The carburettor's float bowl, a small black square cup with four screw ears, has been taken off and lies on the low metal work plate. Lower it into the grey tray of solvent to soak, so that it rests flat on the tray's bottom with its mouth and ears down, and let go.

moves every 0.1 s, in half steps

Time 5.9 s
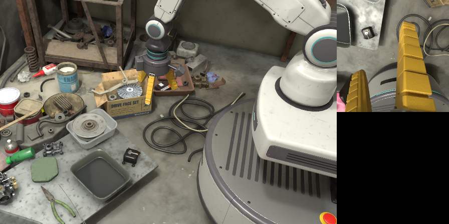C544 R507684460500600500527500596101e535564448

R500500500500500500471
R495510493500494502500
R486526480503486506500
R476542466503478508500
R468556457504472510500
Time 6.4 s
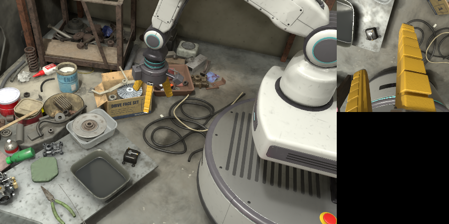C544 R503691455496600501515499599094e532568446

R463568451506466511500
R463578447506464513500
R463586447506466513500
R465592449506468513500
R471592458504472511500
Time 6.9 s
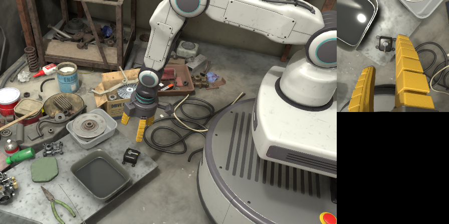C544 R494714441485599503484494599073e524588436

R478588467504478510500
R484576478503486508500
R492562487501492504500
R497538494
R500516498
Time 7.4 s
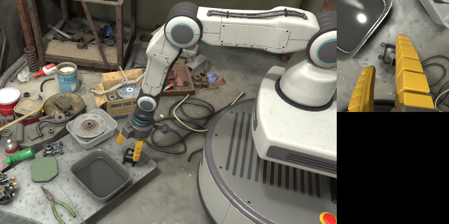C544 R491730437481598503475492596073e522606432

hold
R500498500
hold
hold
R500516500
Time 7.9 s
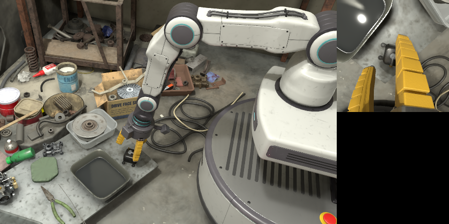C544 R491730437481598503475492596073e522606432

R500534500
R502542500
R500538502
R500530502
R500522500
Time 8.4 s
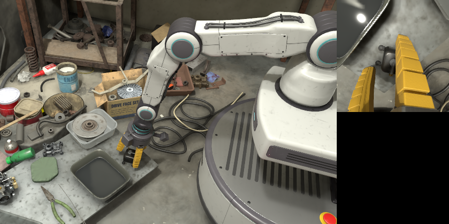C544 R491740437481598503475492597073e523616432

hold
hold
R500500500
R500500500500500500462
hold
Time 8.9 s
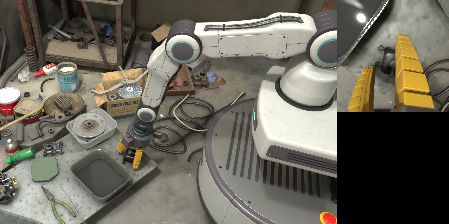C544 R491741437481598503475492597073e524618432

hold
hold
hold
hold
hold
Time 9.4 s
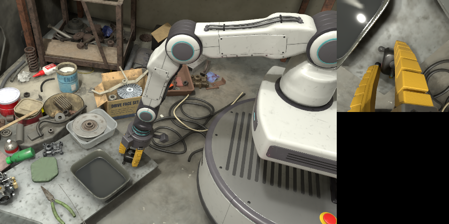C544 R491741437481598503475492597053e524618432

hold
hold
hold
hold
R502480502
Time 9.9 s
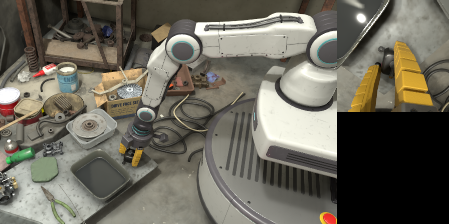C544 R491740437481598503475492597051e523618432

R502458502
R500434502
R497426496500498500500
R475438472500494500500
R450460444500488500500
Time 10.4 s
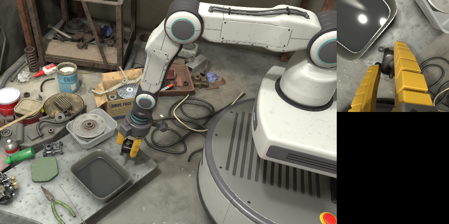C544 R488724433480598503472492596051e522602430

R437478427500484500500
R432488422500484500500
R436500424500484500500
R444508430500486500500
R456516447500490502500
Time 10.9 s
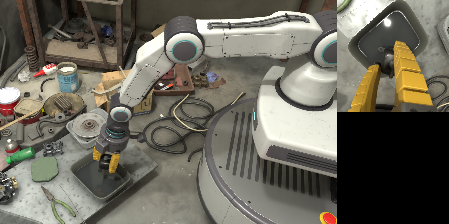C544 R472724414481598500459492591051e521608417

R471520462500492502500
R486514480
hold
hold
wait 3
R498500502
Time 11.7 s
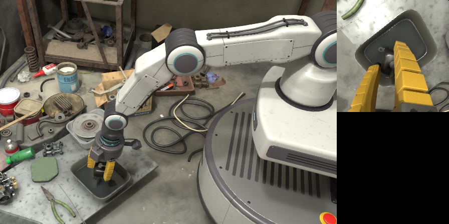C544 R469726411480598499457492590051e522614414

hold
hold
hold
R500514500
R500530500
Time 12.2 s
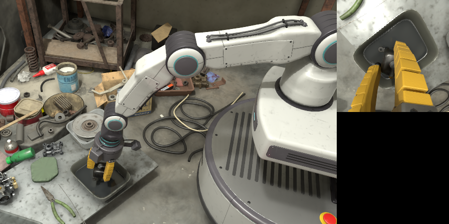C544 R469728411480598499457492590051e522615414

R502540500
R500542500
R500538500
R500530502
R498518500
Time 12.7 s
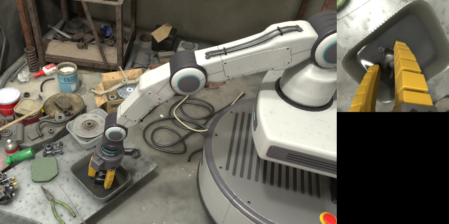C544 R469738411480598499457492590051e525628414

R500512500
R500506500
hold
hold
R502500500500500500515
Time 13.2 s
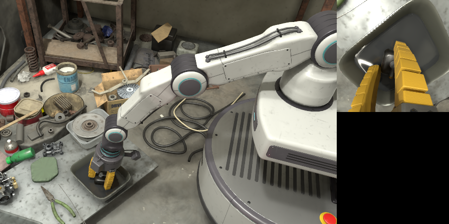C544 R469739411480598499457492590051e526631414

R502500500500500500512
hold
hold
R500496500
R500482500
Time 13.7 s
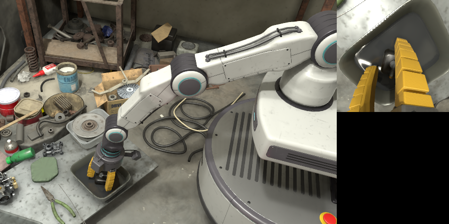C544 R469739411480598499457492590062e526631414

R498462500
R498438500
R500422500500500500539
R500406500
R500402500
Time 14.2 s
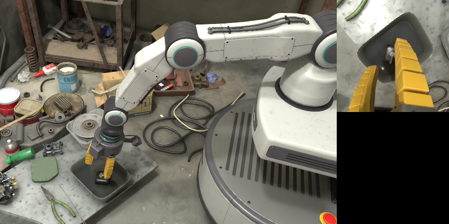C544 R469719411480598499457492590062e521609414

R500414500
R500436500
R500466500
R500488500
hold
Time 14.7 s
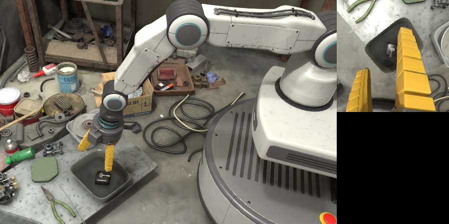C544 R469708411480598499457492590094e521595414

hold
hold
hold
hold
hold
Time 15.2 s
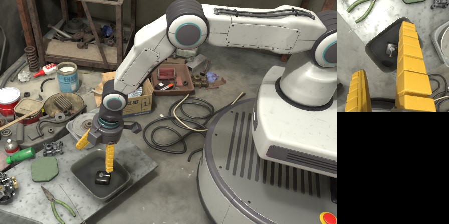C544 R469708411480598499457492590101e521595414

hold
hold
hold
hold
hold
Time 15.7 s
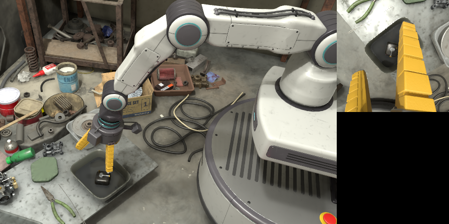C544 R469708411480598499457492590101e521595414

hold
hold
hold
hold
hold
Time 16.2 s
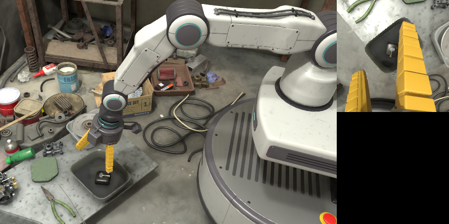C544 R469708411480598499457492590101e521595414

done
